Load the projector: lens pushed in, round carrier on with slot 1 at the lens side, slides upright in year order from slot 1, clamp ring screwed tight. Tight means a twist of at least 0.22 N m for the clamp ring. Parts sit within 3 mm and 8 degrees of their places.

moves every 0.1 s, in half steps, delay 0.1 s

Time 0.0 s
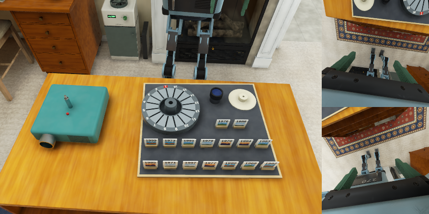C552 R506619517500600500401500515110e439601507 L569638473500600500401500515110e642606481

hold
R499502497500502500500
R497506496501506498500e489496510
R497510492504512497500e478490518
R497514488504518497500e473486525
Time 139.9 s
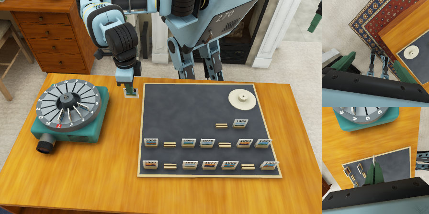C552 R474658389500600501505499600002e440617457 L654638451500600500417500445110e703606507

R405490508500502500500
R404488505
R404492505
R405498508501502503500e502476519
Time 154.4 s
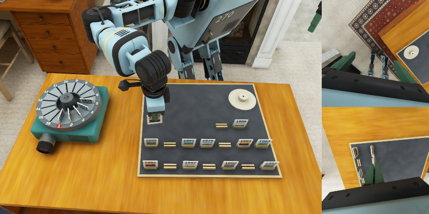C552 R495662365499600500486500599002e451618427 L654638451500600500417500445110e703606506

R418486547500494500500
R417484544502494501500e474490572
R414486545502494501500
R415486548502494501500
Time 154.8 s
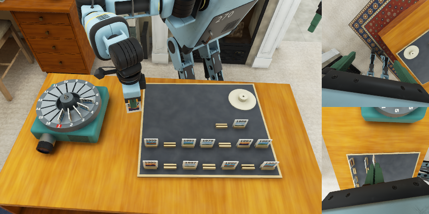C552 R477659375499600500481500598002e444615443 L654638451500600500417500445110e703607506

R418486547500494500500e484494570
R418490547500492500500
R416492546500492500500
R416494546502494501500e496498558
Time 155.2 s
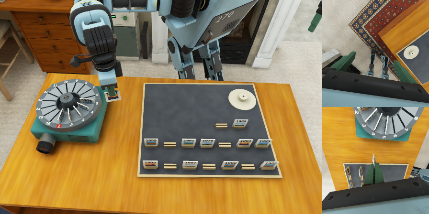C552 R459657385500600500476500597002e440613459 L654638451500600500417500445110e703606506

R417496549502494501500
R418502550500494500500
R429516541499496502500e498506546
R445530531499496502500
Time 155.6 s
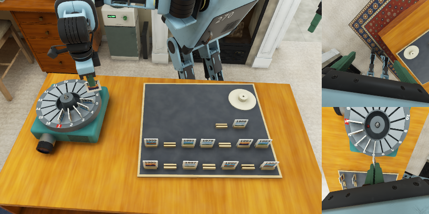C552 R441656395500600501471499596002e440613471 L654638451500600500417500445110e703607506

R467544518
R482550509502498501500
R494540504
R499528502e501514503
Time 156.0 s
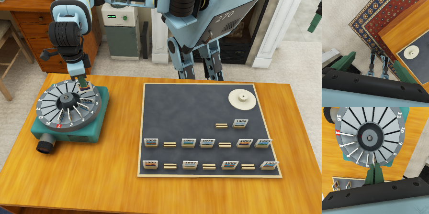C552 R433665400499600501469499595002e440615476 L654638451500600500417500445110e703606507

R502514501
hold
hold
hold
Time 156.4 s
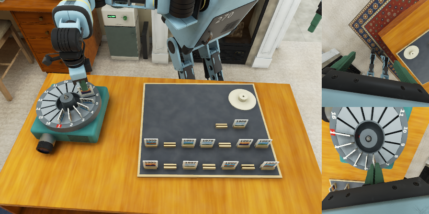C552 R433668400499600501469499595002e440617477 L654638451500600500417500445110e703607506

R501508498
R503514499
R503512499
R503506499
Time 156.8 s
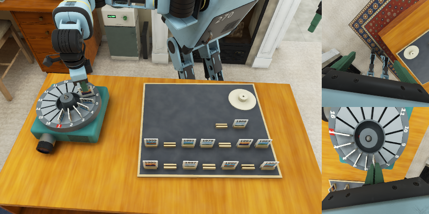C552 R433670400499600501469499595002e440617476 L654638451500600500417500445110e703607506

hold
hold
hold
R498502499
hold
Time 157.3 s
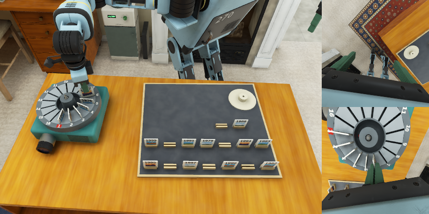C552 R433671400499600501469499595002e440617476 L654638451500600500417500445110e703607506

R498504499
R500504500
R500506500
R499506502
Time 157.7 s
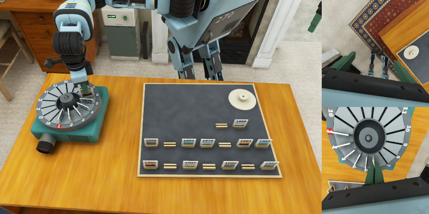C552 R433672400499600501469499595002e440617476 L654638451500600500417500445110e703607506

R500508500
R502510501
R502512501
R500512500
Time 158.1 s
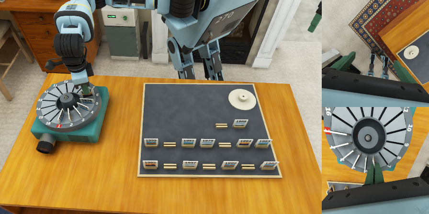C552 R433674400499600501469499595002e440617476 L654638451500600500417500445110e703607506

R498512499
R500512500
R500510500
R500508500
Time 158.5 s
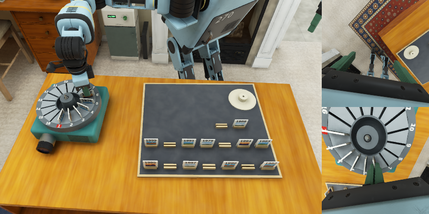C552 R433676400499600501469499595002e440618476 L654638451500600500417500445110e703607506

R501506498
R501504498
hold
R500502500
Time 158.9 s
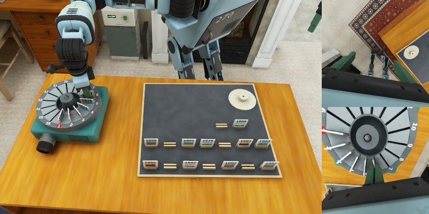C552 R433677400499600501469499595002e440618476 L654638451500600500417500445110e703607506

hold
R500500500
hold
R500500500500500500514
R500500500500500500508
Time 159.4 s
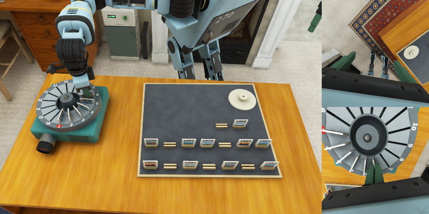C552 R433678400499600501469499595002e440618476 L654638451500600500417500445110e703607506

hold
hold
hold
hold
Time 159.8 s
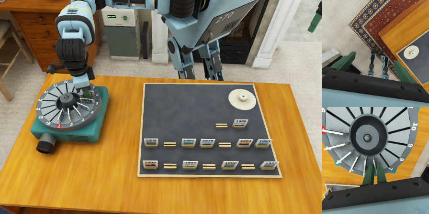C552 R433678400499600501469499595010e440618476 L654638451500600500417500445110e703607506

hold
R500490500
R500476500
R502458501e501496503
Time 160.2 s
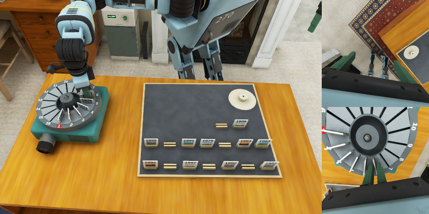C552 R433677400499600501469499595010e440618476 L654638451500600500417500445110e703607506

R507444499
R523444493498502499500
R540454486500504500505
R562472477500506500500e497494474
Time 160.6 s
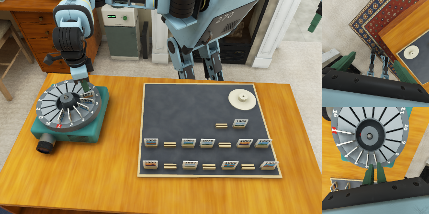C552 R435666399499600500470500595010e440616476 L654638451500600500417500445110e703607506

R582490468500506500500
R588500465500506500500
R590504465501506498500e502504450
R591504468501508498500
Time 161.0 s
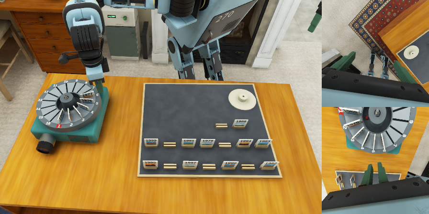C552 R451663393499600500474499596015e439614469 L654638451500600500417500445110e703606506

R590506470500508500504
R588504469500508500500
R587506466498508499500e509508435
R588508465499506497500
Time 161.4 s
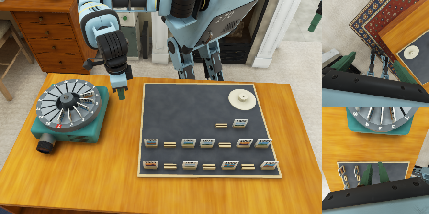C552 R471664386499600501480499598019e441614457 L654638451500600500417500445110e703607506

R588510465501506498500
R590512465500508500500
R589514467500508500500
R589516467498506499503
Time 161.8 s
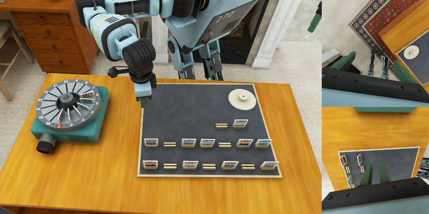C552 R490666379499600501485499599019e445616441 L654638451500600500417500445110e703606506

R587520466498506499500
R588522465500508500496
R588522465500508500500
R587522466500506500500
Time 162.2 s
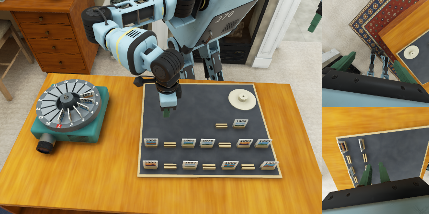C552 R509670372499600501490499600017e453620424 L654638451500600500417500445110e703606506

R588518469498506499500
R587516471498508499500
R585518470500508500500e563516442
R578524471500506500500
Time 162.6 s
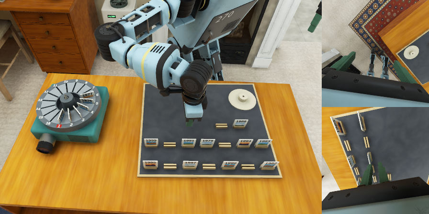C552 R528674365500600500496500600017e466625409 L654638451500600500417500445110e703606506

R569532471498504499500
R550544480
R530544488498502499500
R513538495
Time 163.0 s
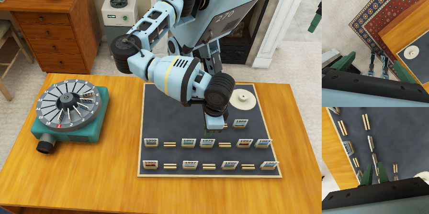C552 R543681360499600501499499600017e478629400 L654638451500600500417500445110e703606507

R504528500
R499516502
hold
hold
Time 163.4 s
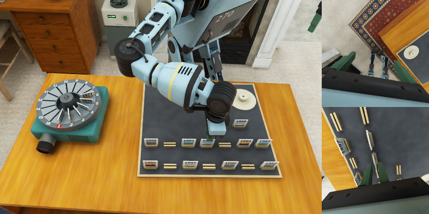C552 R545687359500600500500500600017e479631399 L654638451500600500417500445110e703606507

hold
R499508497501502498503
R499516497501502498496
R499522497
R501524498
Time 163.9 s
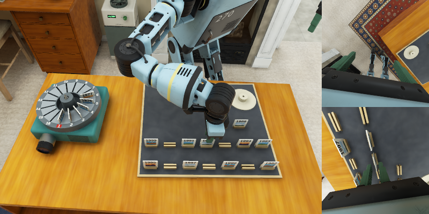C552 R544689359500600500501500600014e479631400 L654638451500600500417500445110e703606507

R500522500
R503516499
hold
R500502500500500500503
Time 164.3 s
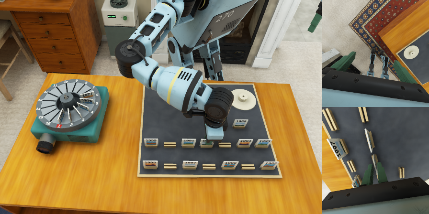C552 R545693359500600500501500600013e479633399 L654638451500600500417500445110e703606507

R499500502500500500487
hold
R500500500
hold
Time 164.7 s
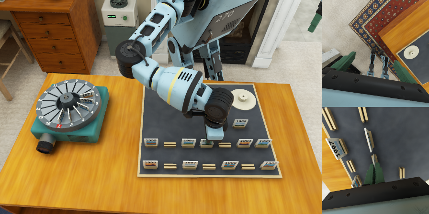C552 R545694359500600500501500600003e479633399 L654638451500600500417500445110e703606507

hold
hold
R498490499
R498478499
R499458497
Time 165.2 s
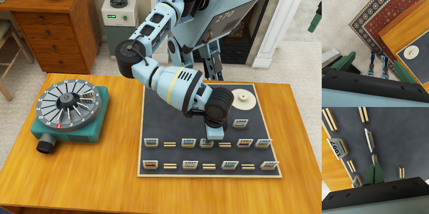C552 R545692359500600500501500600002e479633399 L654638451500600500417500445110e703606507

R499440497
R497426501e497474496
R491420505
R475426510502496501500
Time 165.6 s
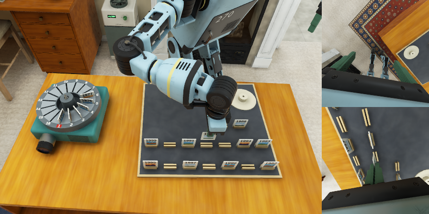C552 R544679359500600500501500600002e479629399 L654638451500600500417500445110e703606506

R456438517502492501500
R436464527502488501500
R424480532500486500500
R417488538500486500500
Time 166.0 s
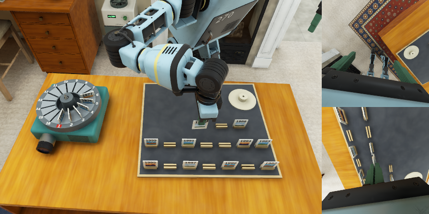C552 R533668363500600501494499600002e472625404 L654638451500600500417500445110e703607506

R414490541500486500500
R415490539502484501500
R414488536502484501500
R414488536500484500500
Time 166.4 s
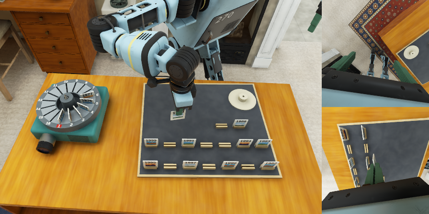C552 R515665371500600501483500598002e457622418 L654638451500600500417500445110e703607506

R412488535500484500500
R413488538502486501500
R415488539502486501500e465492578
R417488540500484500500
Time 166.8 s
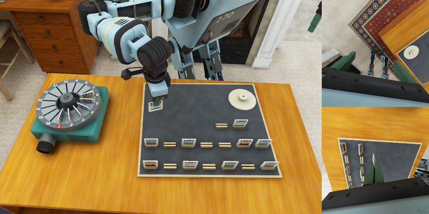C552 R496663379500600501472499596002e447618435 L654638451500600500417500445110e703607506

R415488539500484500500
R412490540502486501500
R414488536500486500500e485500573
R415488534500484500500
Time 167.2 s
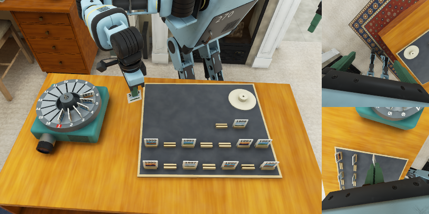C552 R477660387500600501461499592002e441616452 L654638451500600500417500445110e703606506

R415488534500484500500
R416488537501484503500e497478565
R419484539501484503500
R421486535500486500500
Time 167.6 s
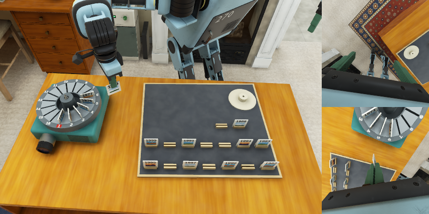C552 R459658395500600501450499586002e440615467 L654638451500600500417500445110e703606507

R418492532500486500500
R415498530500484500500
R415502530500484500500
R427514527500488500500
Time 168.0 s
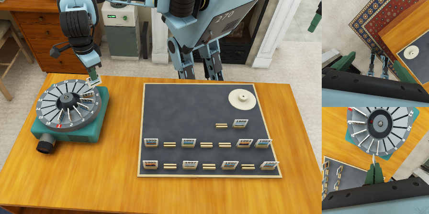C552 R441656402501600500440500580002e440613477 L654638451500600500417500445110e703606507

R442526523501490503500e502514519
R462540515501494503500
R480546508
R494540504500498500500
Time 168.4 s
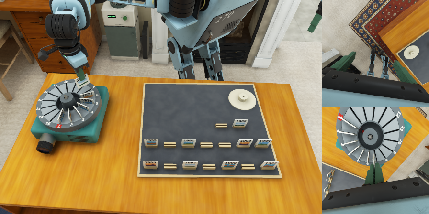C552 R430664406500600501436499576002e440616482 L654638451500600500417500445110e703607506

R500528500
R500514500
hold
hold
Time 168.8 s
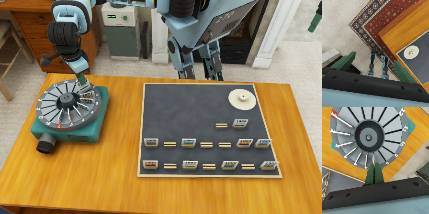C552 R430668406500600501435499576002e440617482 L654638451500600500417500445110e703607506

hold
R501506498
R501514498
R501514498
R501508498
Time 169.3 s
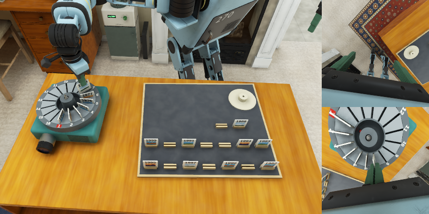C552 R430670406500600501435499576002e440617482 L654638451500600500417500445110e703607506

R501504498
hold
R500502500
hold
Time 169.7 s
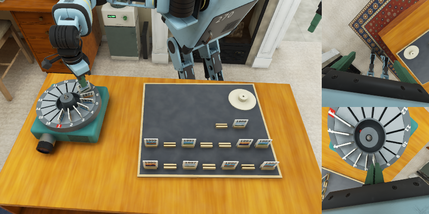C552 R430670406500600501435499576002e440617482 L654638451500600500417500445110e703607506

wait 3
R500502500
hold
R500504500
R500506500
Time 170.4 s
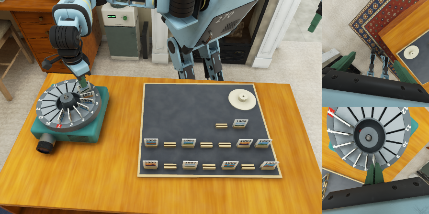C552 R430671406500600501435499576002e440617482 L654638451500600500417500445110e703607506

R500508500
R500508500
R500510500e499510502
R500512500
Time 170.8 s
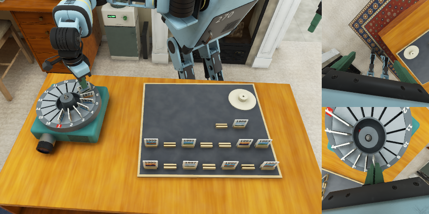C552 R430672406500600501435499576002e440618482 L654638451500600500417500445110e703607506

R500512500
R500512500
R502510501
R502510501
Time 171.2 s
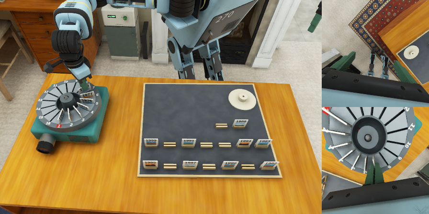C552 R430675406500600501435499576002e440619482 L654638451500600500417500445110e703606506

R499508502
R499508502
R500506500
hold
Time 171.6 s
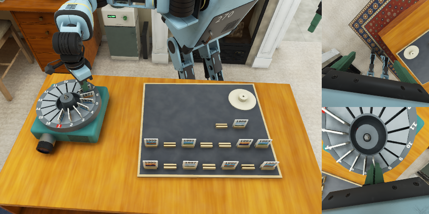C552 R430677406500600501435499576002e440620482 L654638451500600500417500445110e703606506

hold
R500502500500500500515
R500502500500500500508
hold
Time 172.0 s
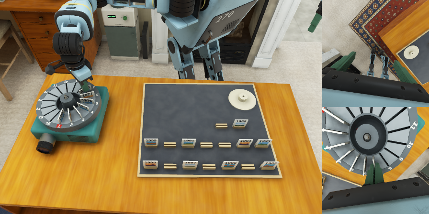C552 R430677406500600501435499576009e440620482 L654638451500600500417500445110e703606506

hold
hold
hold
R500488500
R500476500
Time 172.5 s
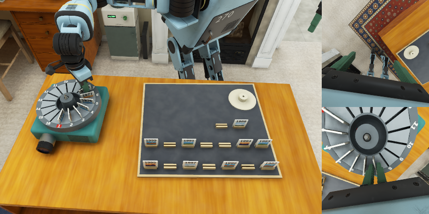C552 R430677406500600501435499576010e440620482 L654638451500600500417500445110e703606506

R501458498e500492500
R506444496500502500500
R520446490500504500500
R536458484500504500504
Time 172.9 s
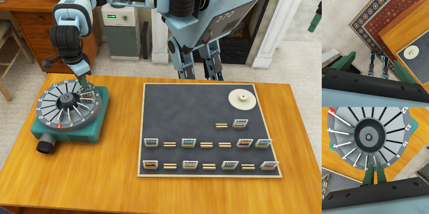C552 R430669406500600501435499576010e440618482 L654638451500600500417500445110e703606506

R558476477500506500500
R575494469500510500500e497502470
R582504464500510500500
R586506459500510500500
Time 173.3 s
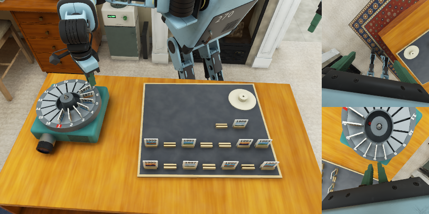C552 R442663401500600501439499580014e440615478 L654638451500600500417500445110e703606506

R588504460501510498500
R587502462501510498500e501504443
R587504462498512499500
R588508460498512499504
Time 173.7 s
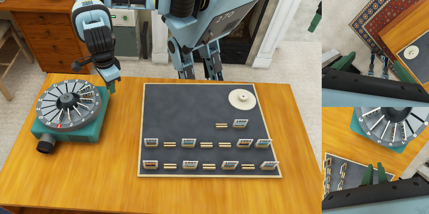C552 R461664393500600501446499584014e440615466 L654638451500600500417500445110e703607506

R585504461500510500500
R585502461500510500500e512508424
R586500459500510500500
R586500459500510500503
